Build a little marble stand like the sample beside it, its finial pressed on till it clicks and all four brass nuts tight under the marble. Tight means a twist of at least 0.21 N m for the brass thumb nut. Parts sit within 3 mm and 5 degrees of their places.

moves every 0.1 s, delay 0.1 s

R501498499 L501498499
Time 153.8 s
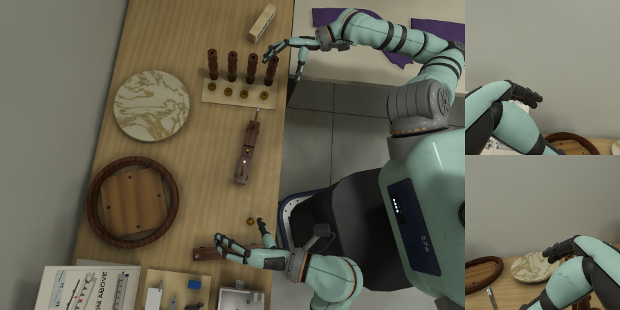C575 R540699364452556432414485549081t513490603i518589604m503589605e651697371 L510673259451559565587534535081t513510603i518411604m503411605e559704182

B497499495
B491496481
L504498500 B483492463
B475489449
B471488441
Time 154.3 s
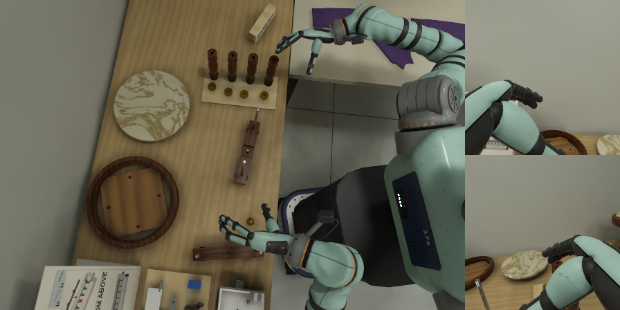C575 R552699373447556437418485555081t513490603i518589604m503589605e662697372 L514674271457559568590533528081t513510603i518411604m503411605e558704189

B470488440
B473489445
B478491455
B486494470
hold
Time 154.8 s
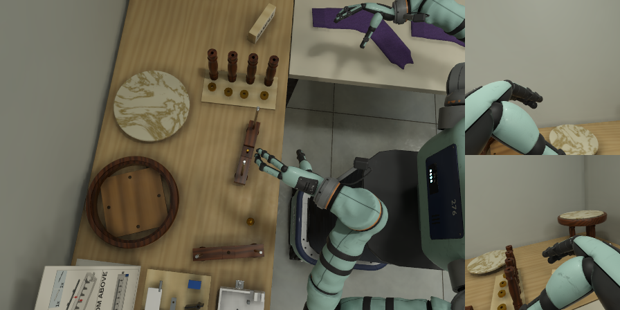C575 R590699393435556448431485571081t513490603i518589604m503589605e697697370 L533673301471559576594534510081t513510603i518411604m503411605e557704212

hold
hold
hold
hold
hold
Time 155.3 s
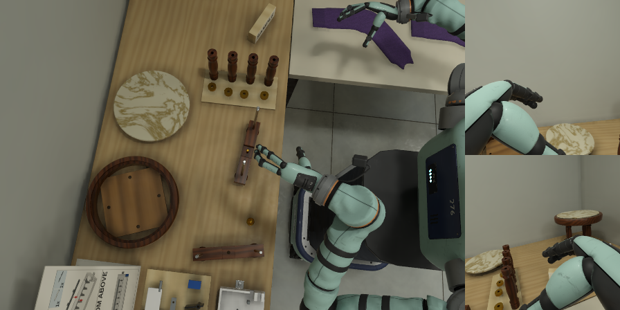C575 R590699394435556449431485571081t513490603i518589604m503589605e700697369 L532674302472559576594533509081t513510603i518411604m503411605e557704214

hold
hold
R498498497 L500500498499500500500
R488498491501497499500t500506501i500494501m500494500 L499506496495502502500t500494501i500506501m500506500
R477498483501494498500t500511501i500489501m500488500 L498514494491505504500t500489501i500511501m500512500
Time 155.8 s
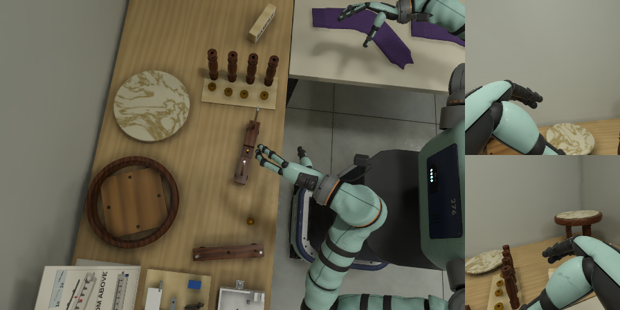C575 R590699393435556449431485571081t513490603i518589604m503589605e700697369 L533674301472560575594534508081t513510603i518411604m503411605e557704214

R467498477501492497500t500511501i500488501m500488500 L497520491488506505500t500489501i500512501m500512500
R460498473501491496500t500511500i500490500m500489500 L496524489485507505500t500489500i500510500m500511500
R458498471502490496500t500511501m500497500e459496542 L495526488484508506500t500489501m500503500
R458498471502490496500t500501500i500500499m500499500e453497539 L496526487485508506500t500499500i500500499m500501500e501490472
R458498471502490496500t500505500i500498500m500498500e448494537 L497525486485508506500t500495500i500502500m500502500
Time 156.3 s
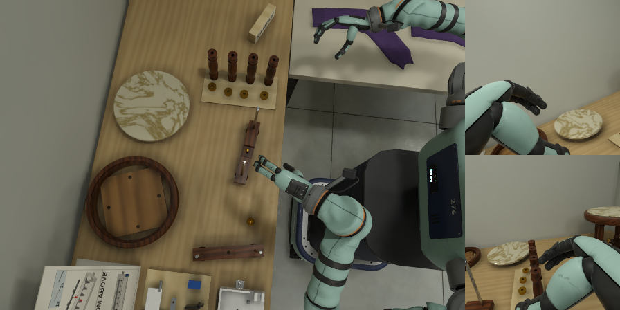C575 R569700379449561440419489557056t513506605i518573605m503575605e685695388 L530688296473575560589543486056t513494605i518427605m503425605e558702202

R458500471502490496500t501519497i500488499m500492499e445491533 L498525486485509507500t501481497i500512499m500508499
R459506472502491496500t500499499i500499500m500498500e444492526 L498525485486509507500t500501499i500501500m500502500
R461513473502491496500t500495500i500502500e446497518 L498525484486509507500t500505500i500498500
R466522476502492497500 L499525484486509508500
R470530480501493497500m500501500 L499524484487509508500m500499500
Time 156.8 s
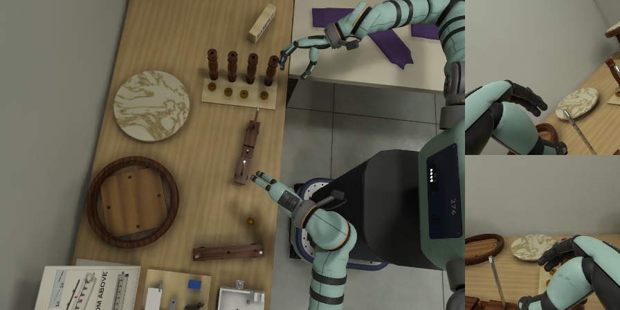C575 R547705364466567434409494541051t513508605i518572605m503573605e655691405 L529703288470586542578547459051t513492605i518428605m503427605e560697188

R476537483501494498500 L500524484487509508500
R480542485501495498500 L501524484486509508500
R482544486501496498500 L501523483486509509500
R482544487501496499500e480531482 L501523482487509509500
R483545486501496499500 L502523482487508509500
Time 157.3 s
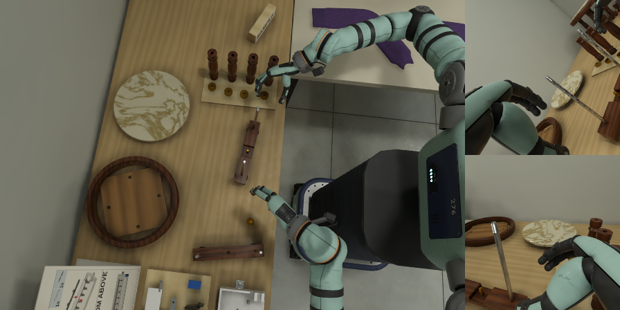C575 R534728356476569432405498531055t513506605i518573605m503573605e638702401 L528718278461589525560545434055t513494605i518427605m503427605e564694178

R483544486501496498500 L502522482487508509500
R485537489501497498500 L502522482488509509500
R489529491501498499500 L503522481487509510500e506493488
R495515495 L504520481487508510500e505493489
R499503498500500500500 L504519481487508510500
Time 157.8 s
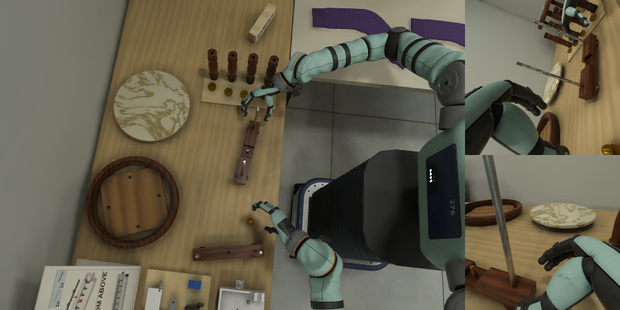C575 R526748350482571431403500525055t513506605i518573605m503573605e629714393 L528731268448584511540536416055t513494605i518427605m503427605e568691171

L505519481487508510500
L506519481487508510500
L506519481487508510500
L506518481487508510500
L506517480487507510500
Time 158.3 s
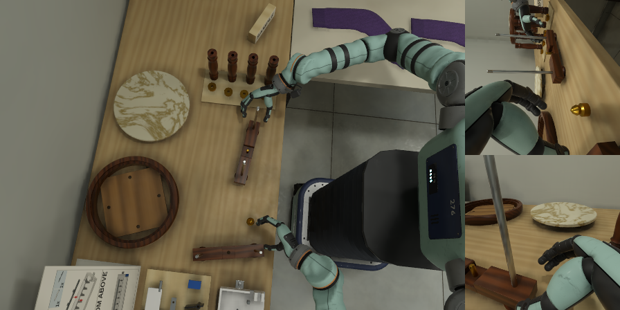C575 R526749350482571432403500525055t513506605i518573605m503573605e628715392 L530742257433574500520519404055t513494605i518427605m503427605e573690165

L507515481487507510500
L507513483489506508500
L506510487491505506500
L504505493495503504500
hold
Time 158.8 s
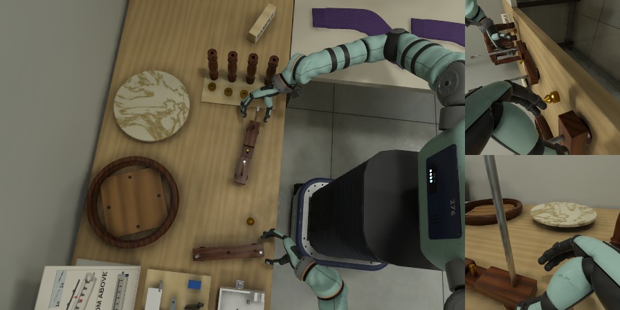C575 R526749350482571432403500525055t513506605i518573605m503573605e628715392 L533749248422562495507501400055t513494605i518427605m503427605e577689161

hold
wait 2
L501498499
R502497500 L501497499
hold
hold
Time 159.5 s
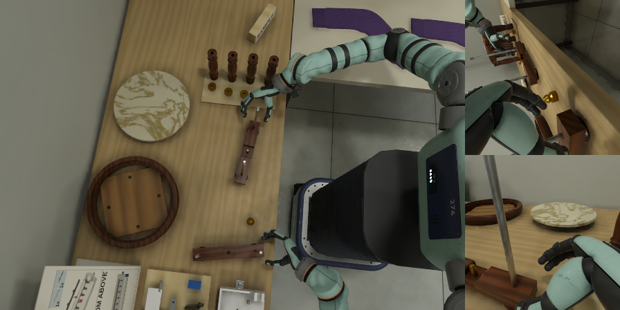C575 R526748350482571432403500525055t513506605i518573605m503573605e628714392 L533749248421561495506500400055t513494605i518427605m503427605e578689161

hold
R500502492
R499506484
R498507482
R497507483
R497507483
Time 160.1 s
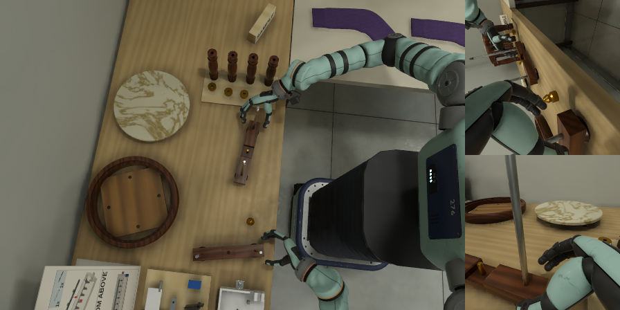C575 R525751345482571432403500525055t513506605i518573605m503573605e627718389 L533749248421561495506500400055t513494605i518427605m503427605e578689161

R497506483
R497506484
R497506486
R499503492
hold
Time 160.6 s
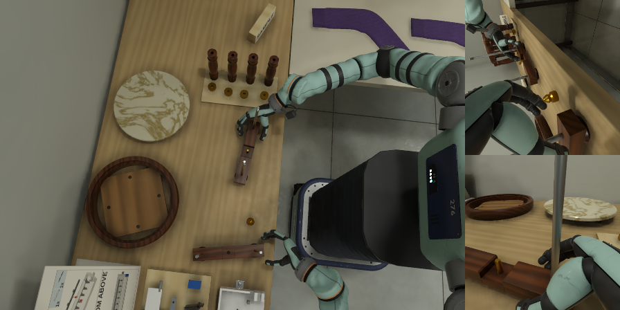C575 R523755336482571431403500525055t513506605i518573605m503573605e624723383 L533749248421561495506500400055t513494605i518427605m503427605e578689161

hold
hold
Rt500505500i500494500m500494500
Rt500511500i500489500m500489500
Rt500511500i500488500m500488500
Rt500511500i500493500m500493500
